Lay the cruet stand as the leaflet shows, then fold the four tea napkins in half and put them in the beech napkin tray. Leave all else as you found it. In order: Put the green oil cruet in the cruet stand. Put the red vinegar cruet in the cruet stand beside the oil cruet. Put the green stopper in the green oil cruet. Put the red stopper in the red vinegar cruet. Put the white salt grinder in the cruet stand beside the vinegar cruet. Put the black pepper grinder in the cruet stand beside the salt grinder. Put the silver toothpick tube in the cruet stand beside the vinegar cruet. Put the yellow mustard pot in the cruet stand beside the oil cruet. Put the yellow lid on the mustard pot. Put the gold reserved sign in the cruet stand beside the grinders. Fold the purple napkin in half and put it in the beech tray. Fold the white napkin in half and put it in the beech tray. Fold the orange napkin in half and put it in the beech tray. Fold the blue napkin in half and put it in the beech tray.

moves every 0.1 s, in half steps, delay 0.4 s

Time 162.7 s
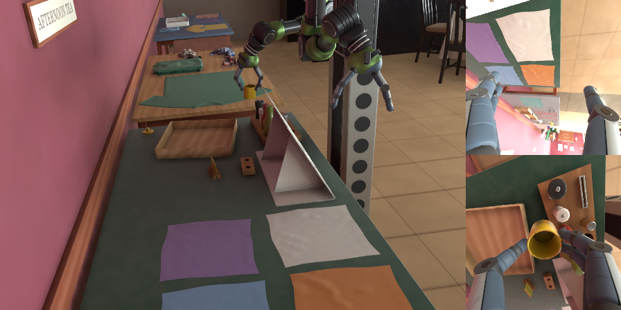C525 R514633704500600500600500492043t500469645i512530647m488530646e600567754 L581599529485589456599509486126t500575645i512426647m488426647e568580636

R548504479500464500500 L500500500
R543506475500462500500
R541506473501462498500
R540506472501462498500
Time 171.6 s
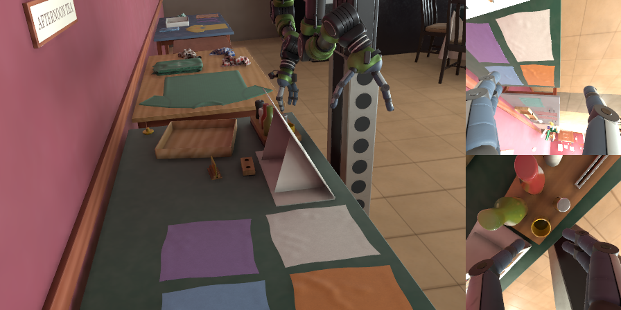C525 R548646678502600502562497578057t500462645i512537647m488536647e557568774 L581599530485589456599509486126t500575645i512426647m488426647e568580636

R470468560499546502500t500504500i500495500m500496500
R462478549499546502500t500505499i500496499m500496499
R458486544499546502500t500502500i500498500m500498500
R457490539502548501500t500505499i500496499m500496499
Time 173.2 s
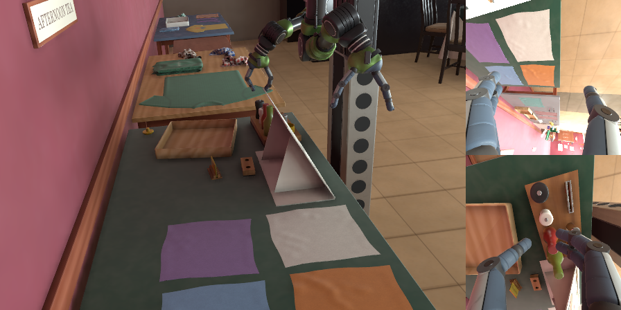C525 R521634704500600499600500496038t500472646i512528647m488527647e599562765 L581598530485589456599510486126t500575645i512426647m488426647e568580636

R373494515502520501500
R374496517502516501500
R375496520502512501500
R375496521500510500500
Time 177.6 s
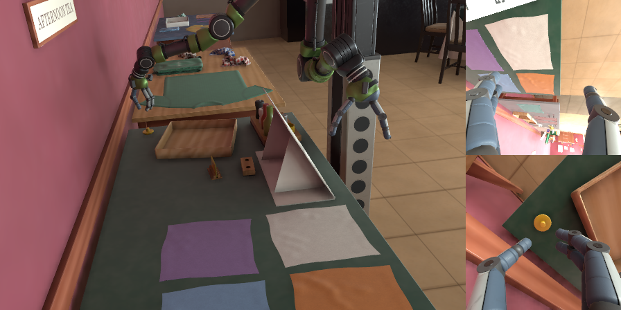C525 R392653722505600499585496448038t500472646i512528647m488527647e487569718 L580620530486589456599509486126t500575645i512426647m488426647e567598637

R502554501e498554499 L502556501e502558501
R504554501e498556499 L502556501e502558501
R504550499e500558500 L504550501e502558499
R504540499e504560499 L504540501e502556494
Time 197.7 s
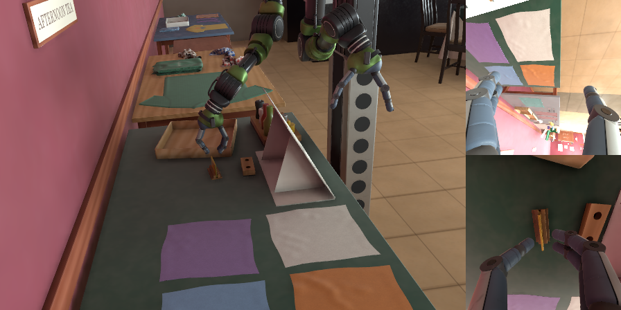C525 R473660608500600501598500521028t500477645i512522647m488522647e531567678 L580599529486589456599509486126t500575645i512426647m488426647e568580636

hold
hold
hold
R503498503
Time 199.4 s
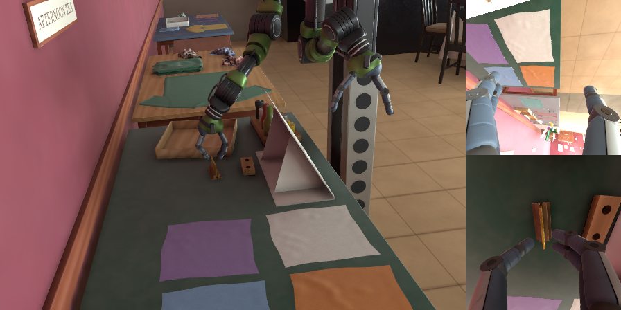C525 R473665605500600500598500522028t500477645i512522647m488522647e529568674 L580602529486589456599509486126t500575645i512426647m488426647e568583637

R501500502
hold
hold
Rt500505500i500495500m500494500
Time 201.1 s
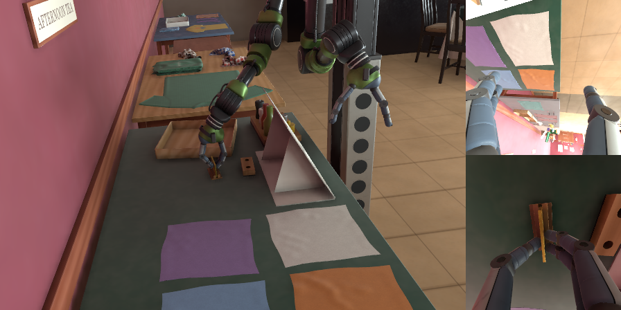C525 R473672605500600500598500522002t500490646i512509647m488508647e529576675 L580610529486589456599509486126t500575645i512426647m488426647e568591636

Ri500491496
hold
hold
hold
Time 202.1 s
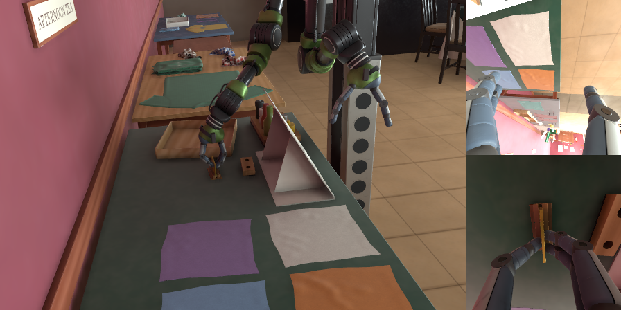C525 R473672605500600500598500522000t500491645i512508646m488507646e529576675 L580610529486589456599509486126t500575645i512426647m488426647e568591636

R503462503e497456495 L501462502e501460502
Re497474495 L501480502
hold
hold
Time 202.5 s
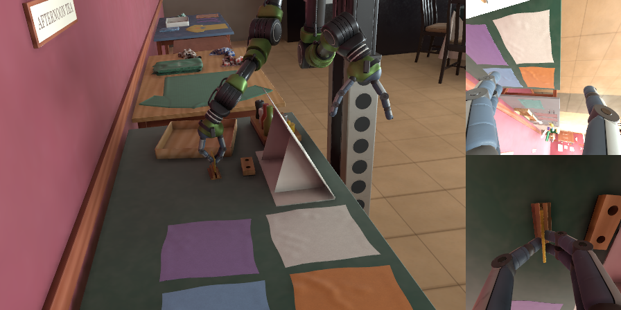C525 R473666605500600500598500522000t500491645i512508646m488507646e529570675 L580603529486589456599509486126t500575645i512426647m488426647e568585636

R501496502
R504492516500502500500
R505488533
R506482558
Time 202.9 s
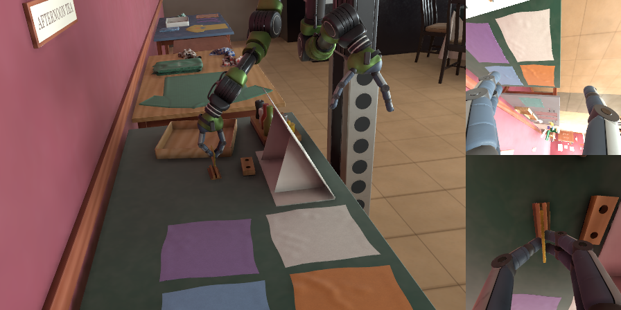C525 R473662605500600500598500522000t500491645i512508646m488507646e529564674 L580599529486589456599509486126t500575645i512426647m488426647e568580636

R506476577498502499500
R508474592
R509472597500504500500
R511472597
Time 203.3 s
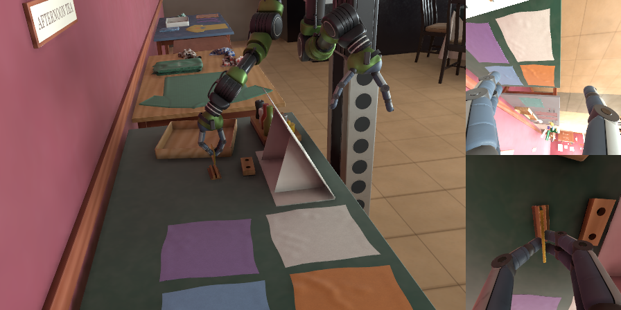C525 R473661608500600500598500521000t500491645i512508646m488507646e530566677 L580599529486589456599509486126t500575645i512426647m488426647e568580636

R509472597
R509472597500502500500
R509472597
R511472597500504500500
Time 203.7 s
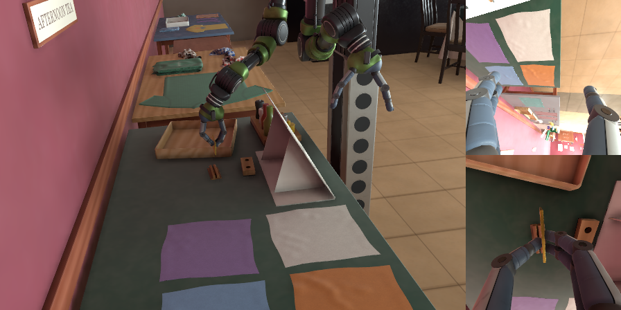C525 R474657622500600500598500519000t500491645i512508646m488507646e537575692 L580599530486589456599509486126t500575645i512426647m488426647e568580636

R512472595
R516474594
R523476592500502500500
R532480591
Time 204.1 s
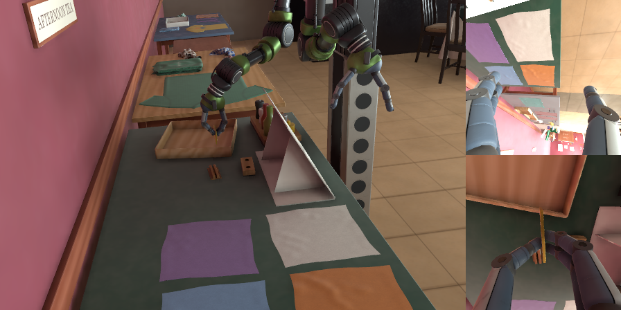C525 R475652637500600500598500518000t500491645i512508646m488507646e544580705 L580599529486589456599509486126t500575645i512426647m488426647e568580636

R540482589500502500500
R545482588
R547484589500502500500
R547484587
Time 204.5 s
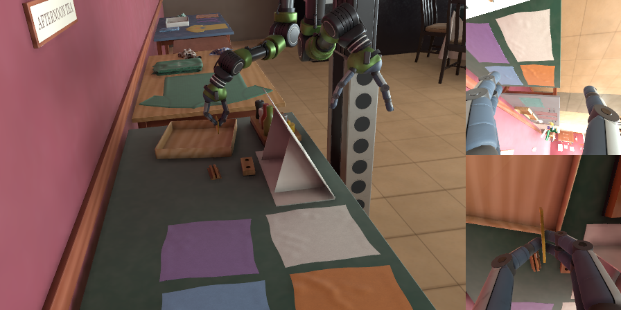C525 R478648653500600499599500517000t500491645i512508646m488507646e554583719 L580599529486589456599509486126t500575645i512426647m488426647e568580636

R547484587502502501500
R548484585502502501500
R545484586
R547484587500502500500
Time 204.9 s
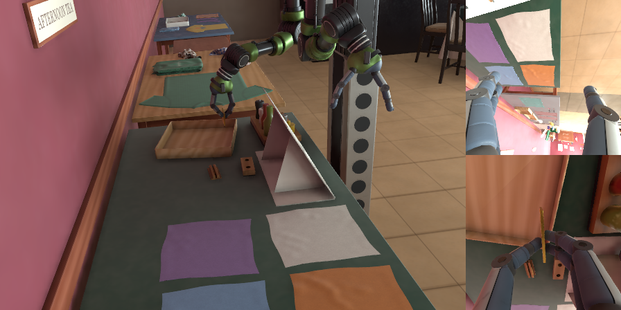C525 R485645667500600499599500516000t500491645i512508646m488507646e565582729 L581599529486589456599509486126t500575645i512426647m488426647e568580636

R547484587
R548484585501502498500
R548484583
R555486577
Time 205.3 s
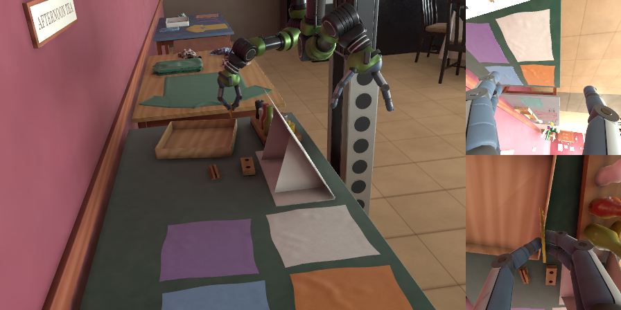C525 R491643679500600500599500515000t500491645i512508646m488507646e574580736 L581599530485589456599509486126t500575645i512426647m488426647e568580636

R564488567
R573490555
R583494543500498500500
R589496537
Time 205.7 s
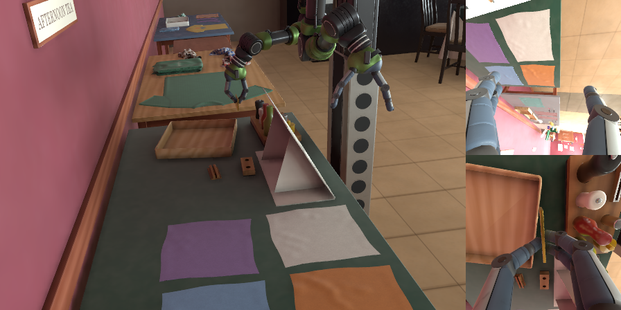C525 R499641693500600499599500514000t500491645i512508646m488507646e586576742 L581599530485589456599509486126t500575645i512426647m488426647e568580636

R592496533500496500500
R592498533
R591500531
R578502527502498499500
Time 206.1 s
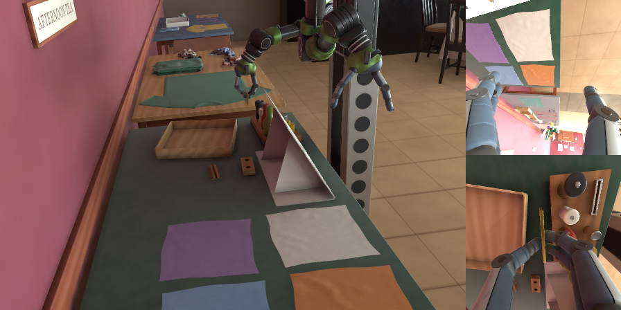C525 R512639702500600499599500515000t500491645i512508646m488507646e601568750 L581599530485589456599509486126t500575645i512426647m488426647e568580636

R564506523503498497500
R551506517
R545508516501498496500
R544508515501498496500t500511495i500490495
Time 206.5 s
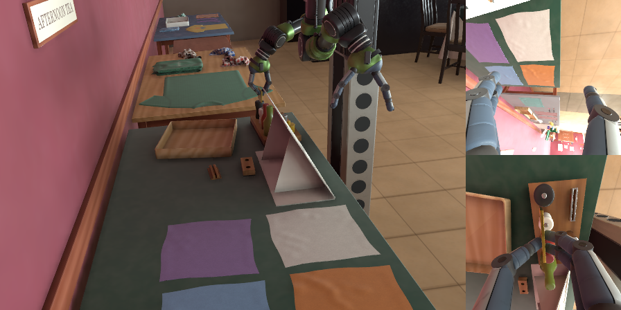C525 R525639706500600499599500516000t500491645i512508646m488507646e606560760 L581599530485589456599509486126t500575645i512426647m488426647e568580636

R542510514502498494500
R544512515
R542514514504500495500
R533518514
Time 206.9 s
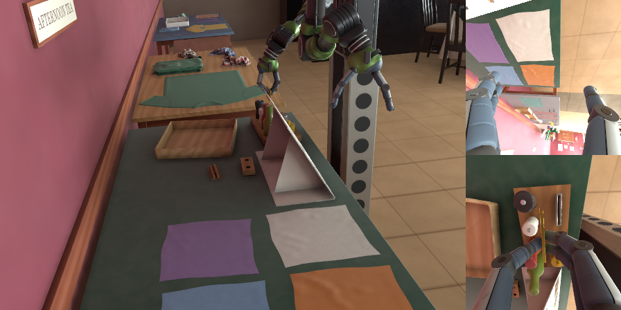C525 R534640710502600501599498517000t500491645i512508646m488507646e598554776 L581598530485589456599509486126t500575645i512426647m488426647e568580636

R523526513
R520532510
R518536509501500498500
R516552511
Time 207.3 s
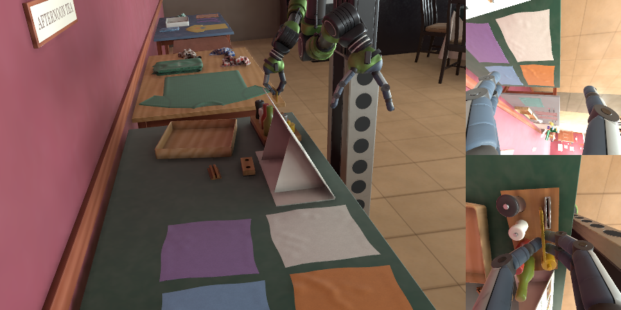C525 R541642712505600502598495517000t500491645i512508646m488507646e579551789 L581598530485589456599509486126t500575645i512426647m488426647e568580636

R511568512
R508572509
R505562506
R503540503
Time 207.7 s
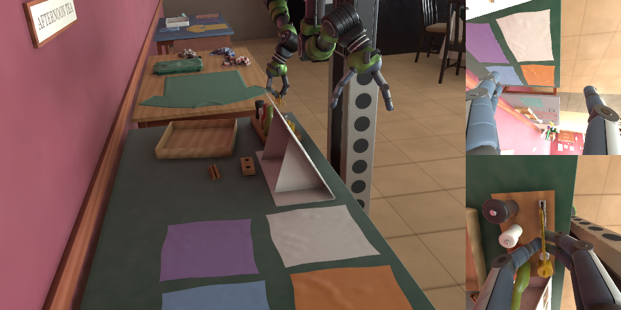C525 R544647714505600502598494517000t500491645i512508646m488507646e551552792 L580598530486589456599509486126t500575645i512426647m488426647e568580636

R502520501
hold
hold
hold
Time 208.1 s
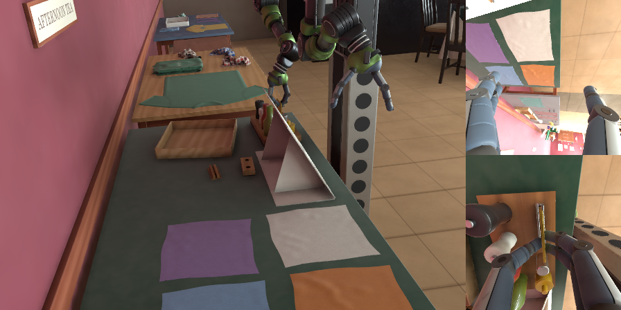C525 R545659716506600502598494517000t500491645i512508646m488507646e539555786 L580598530486589456599509486126t500575645i512426647m488426647e568580636

hold
hold
hold
R501500498
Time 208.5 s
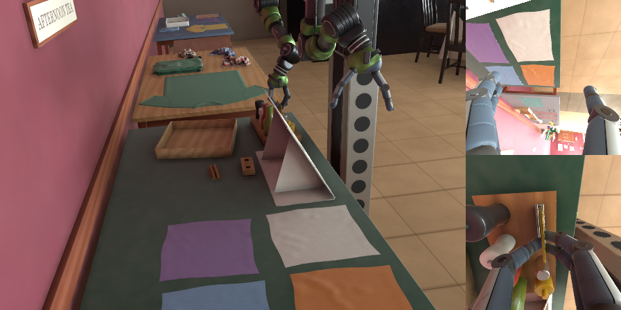C525 R545660716506600502598494517000t500491645i512508646m488507646e539555786 L581598530485589456599509486126t500575645i512426647m488426647e568580636

hold
R501500496
hold
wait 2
R500502500
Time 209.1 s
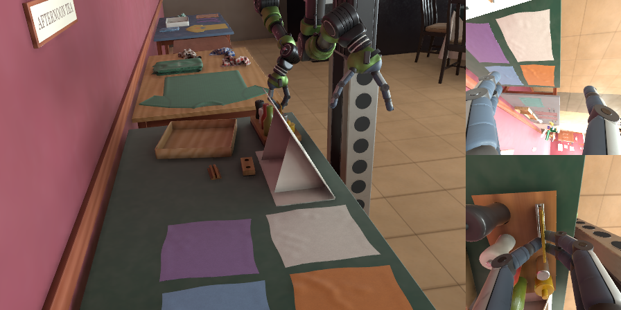C525 R545660716506600502598494517000t500491645i512508646m488507646e540556786 L581598530486589456599509486126t500575645i512426647m488426647e568580636

R499504502
R499508502
R499508502
R502510501
R502510501
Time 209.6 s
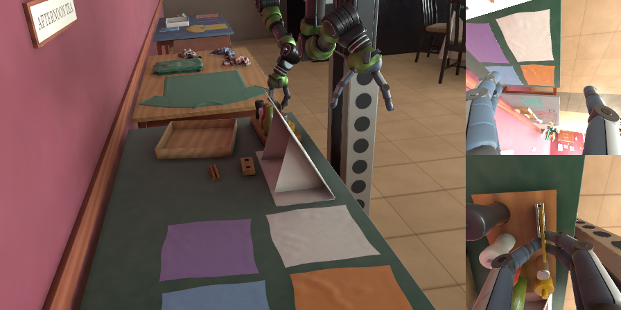C525 R545660715506600502598494517000t500491645i512508646m488507646e541556786 L581598530485589456599509486126t500575645i512426647m488426647e568580636

R502512499
R501512498
R501512498
R501512498
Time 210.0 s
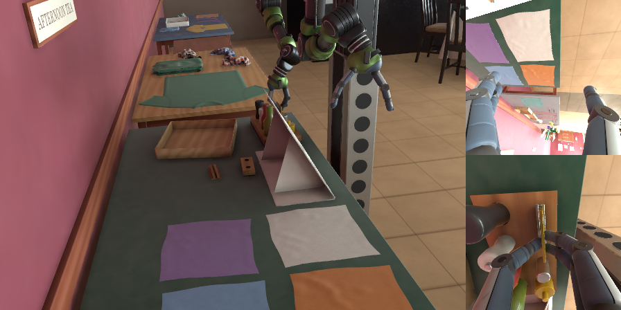C525 R545662716506600502598494517000t500491645i512508646m488507646e541556786 L581598530485589456599509486126t500575645i512426647m488426647e568580636

R502510499
R502508499
hold
R500502500
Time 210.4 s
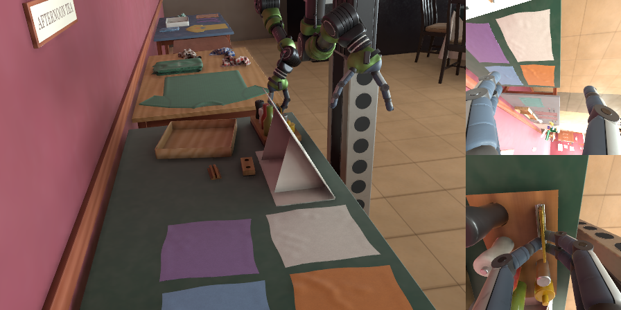C525 R545663716506600502598494517000t500491645i512508646m488507646e541557785 L580598530486589456599509486126t500575645i512426647m488426647e568580636

hold
hold
hold
R500504500
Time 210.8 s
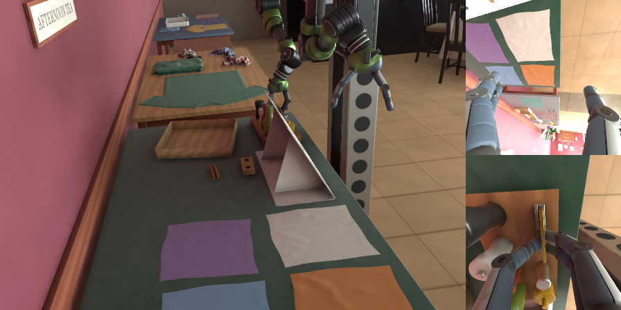C525 R545665715506600502598494517000t500491645i512508646m488507646e540558784 L581598530485589456599509486126t500575645i512426647m488426647e568580636

R500506500
hold
hold
hold
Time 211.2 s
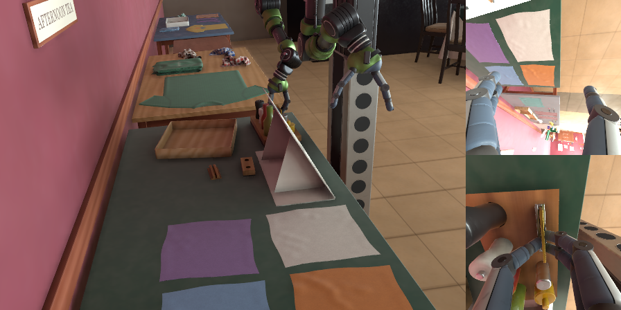C525 R545665715506600502598494517000t500491645i512508646m488507646e541558784 L581598530485589456599509486126t500575645i512426647m488426647e568580636

Rt500505498i500495498m500495498
Rt500499500i500499500m500499500
R502502501t500498500i500501500m500501500
Rt500498500i500503500m500503500
Rt500497500i500504500m500504500
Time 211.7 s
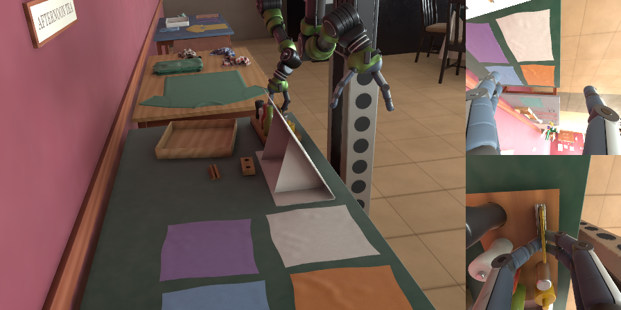C525 R545665715506600502598494517000t500492644i512508646m488507646e542558785 L581599530485589456599509486126t500575645i512426647m488426647e568580636

R500498500t500495500i500506500m500507500
hold
Rt500496500
hold
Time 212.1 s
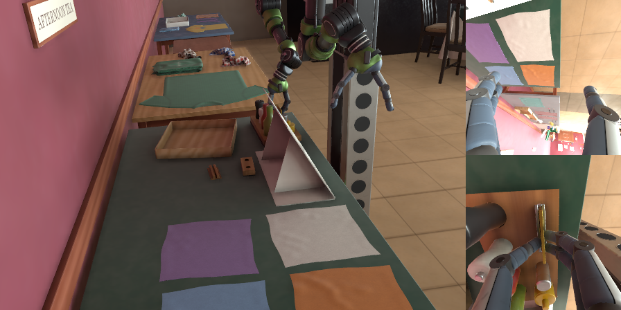C525 R545665716506600502598494517003t500489645i512509646m488508646e541558784 L581599530485589456599509486126t500575645i512426647m488426647e568580636

Rm500501500
R501494498i500501500
R501480498
R501462498
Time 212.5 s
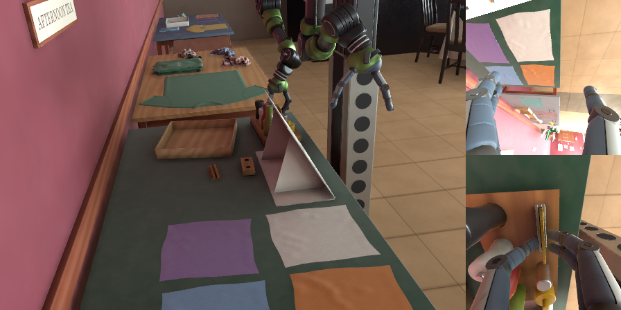C525 R545665716506600502598494517014t500484645i512515646m488515646e541558784 L581598530485589456599509486126t500575645i512426647m488426647e568580636

R501442498
R501426498
R501418498
R501430498
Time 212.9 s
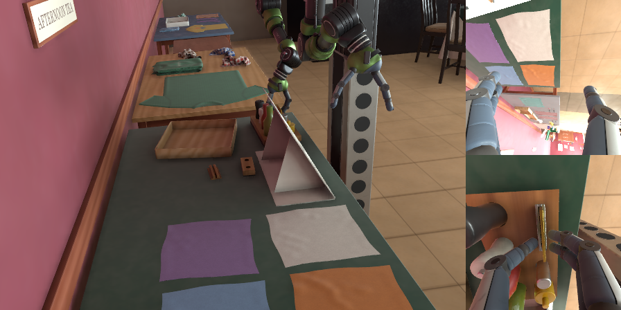C525 R545664716506600502598494517016t500483645i512516646m488515646e542557785 L581598530485589456599509486126t500575645i512426647m488426647e568580636

R501454498
hold
hold
hold
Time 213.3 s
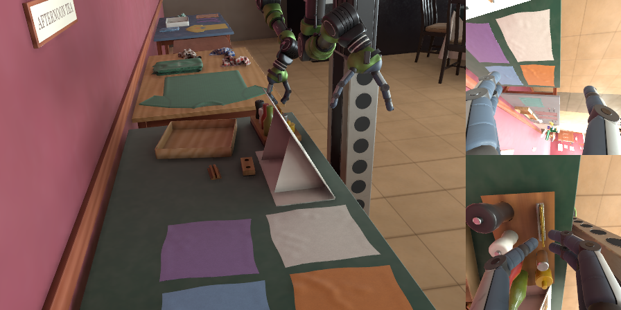C525 R545651715506600502598494517016t500483645i512516646m488515646e542552790 L581598530485589456599509486126t500575645i512426647m488426647e568580636

hold
R495480496t500495500i500505500m500506500 L486502498501506498500t500496500i500504500m500504500
R490462493t500486500i500514500m500514500 L470502495503516497500t500488500i500512500m500512500
R484456489499502502500t500479500i500521500m500522500 L447504495506528495500t500488500i500512500m500512500
R479466487499502504500 L433506495507538496500t500489500i500511500m500511500
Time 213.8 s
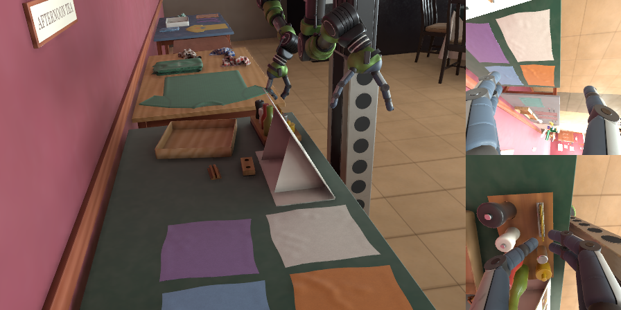C525 R545648715506600502598494517016t500483645i512516646m488515646e543551791 L581598530485589456599509486126t500575645i512426647m488426647e568580636

R475476486t500490500i500511500 L420508497508546494500t500489500i500511500m500511500
R469482487499502504500m500504500 L410508501508550494500t500489500i500511500m500511500
R465486485499502504500 L409508504509550492500t500489500i500511500m500511500
R463490485498502506500 L410508509509550492500t500489500i500511500m500511500
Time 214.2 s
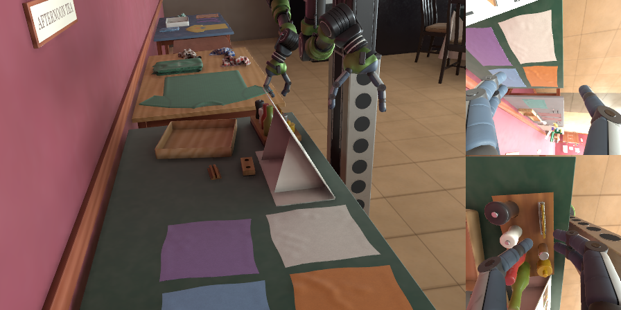C525 R543644715506600502598494517039t500471645i512527646m488527647e558550794 L576599529484589458598508480111t500565646i512436647m488436647e569580636

R461492484 L411506513507550492500t500489500i500511500m500511500
R459494484498502506500 L412506516506550493500t500499500i500500499m500500499
R447494480 L413504520506550493500t500493499i500506499m500506499
R436494477498504506500 L416504523506550493500t500497500i500503500m500503500
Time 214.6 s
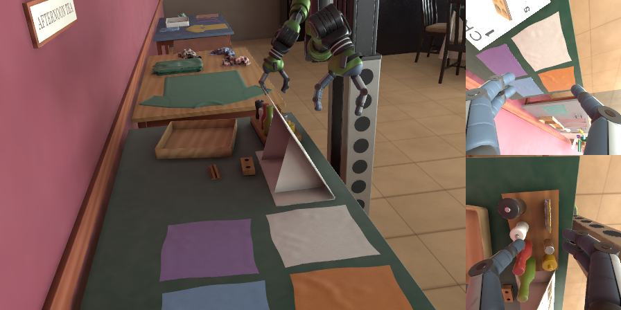C525 R539641712504600502599495516059t500461645i512538646m488538646e586551787 L563600530478592467590506456086t500552646i512449647m488449647e572580634

R426494474499506504500 L417504528505550491500t500495499i500505500m500505500
R422498475499506504500 L418506530505550491500t500492499i500506500m500506500
R419500476499506502500 L419506533505548491500t500482497i500514499m500514499
R418504480499506502500 L421506535502548492500t500496500i500504500m500504500
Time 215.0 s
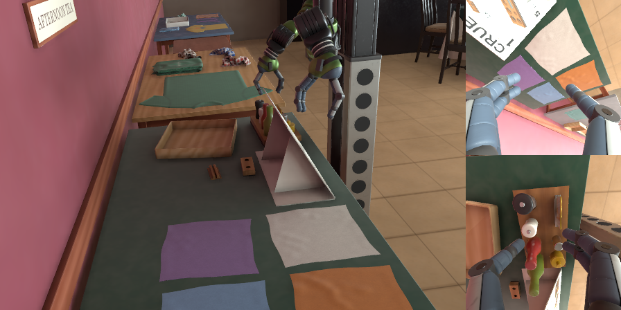C525 R533640710502600501599498515060t500461645i512538646m488538646e600555775 L549601532475594477575504434071t500545646i512456646m488456646e575581632

R418504480 L424504540502550492500t500506501i500497500m500497500
R418506482500506500500 L425504542502550492500
R418506482500506500500 L428502546503550490500
R418506480500506500500 L430502548501550490500t500502500
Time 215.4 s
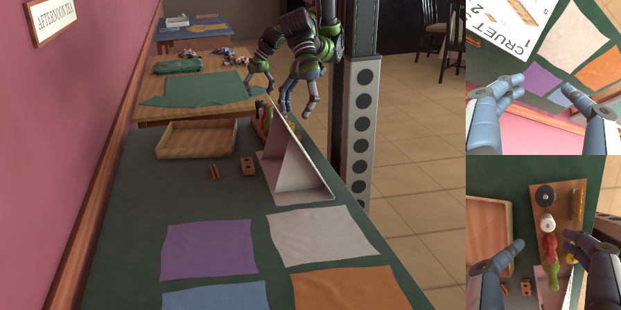C525 R521639706500600501599500512060t500461645i512538646m488538646e604562758 L536602537475596487554502416052t500534644i512465646m488465646e578581629

R418506480500506500500 L433502551501550490500
R418506480500506500500 L435502552500550492500
R418508480 L438502555500548492500
R420512481499504502500 L439502557500548492500
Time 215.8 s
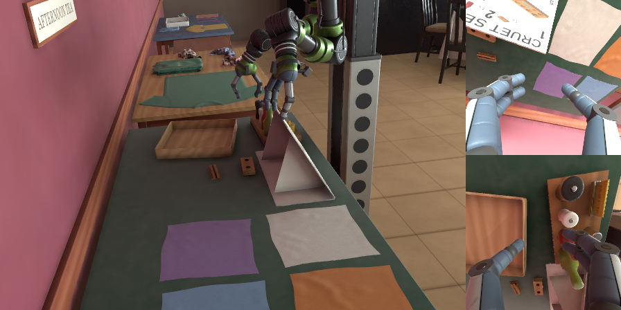C525 R508640702500600500600500509060t500461645i512538646m488538646e599570746 L524603543477597494530501405059t500539645i512463646m488463646e579581626

R423518479 L441502560498550491500
R423520479 L443502560498550491500
R425522480500502500500 L446500563497550491500
R425522480 L448500564496550493500
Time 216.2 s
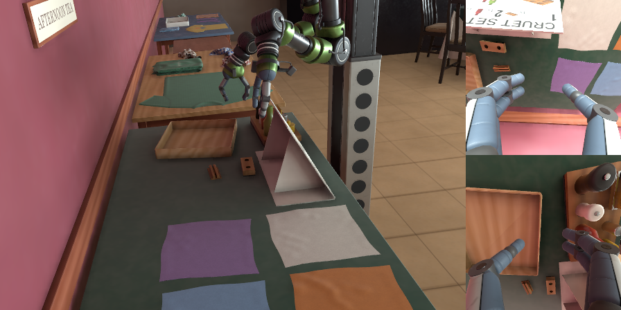C525 R493642699500600500600500506060t500461645i512538646m488538646e586577736 L512603553483599500500500400060t500539645i512462646m488462646e581582623

R425524480500502500500 L451500567496550493500
R423524477 L452500569498550493500
R425524478499502502500 L456500570498548493500
R425524480 L458500571496548493500
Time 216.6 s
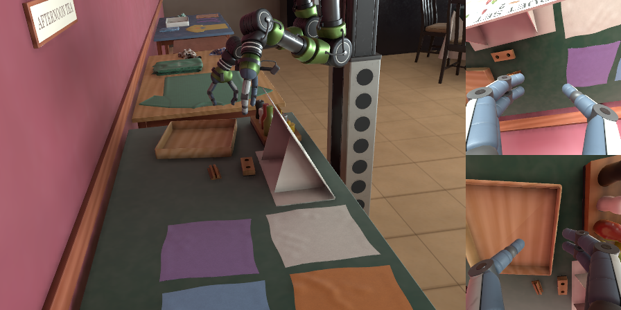C525 R482645696500600500600500505060t500461645i512538646m488538646e578580731 L503604561489599503476500403060t500539645i512462646m488462646e581582620

R425524480 L460502574496548493500
R427522480 L459506575493550494500
R436518483500502500500 L449520575495548494500
R450514485 L439536574495544496500
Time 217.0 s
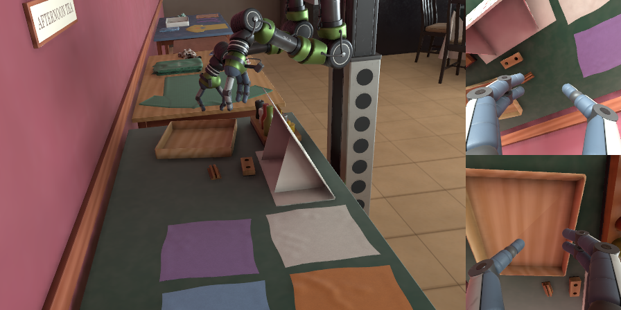C525 R469649692500600500600500504060t500461645i512538646m488538646e566582726 L496604572494600503450499413060t500539645i512462646m488462646e580582618

R469508491 L428554568498540499500
L424564567498534499500
L426572568500532500500
L427574570499528502500
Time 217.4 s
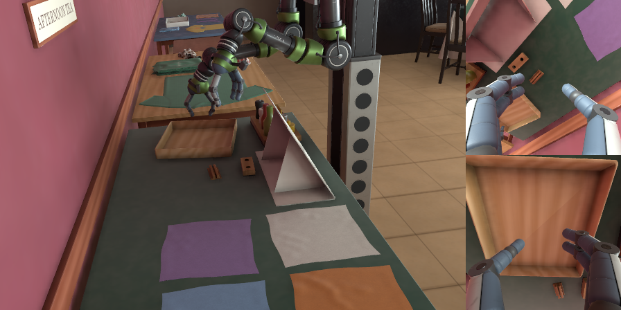C525 R457653689500600500600500503060t500461645i512538646m488538646e554583721 L488605583499600500429499430060t500539645i512462646m488462646e579582615

L432576574499528502500
L438574577501528502500
L443576581501530502500
L448574585501530502500
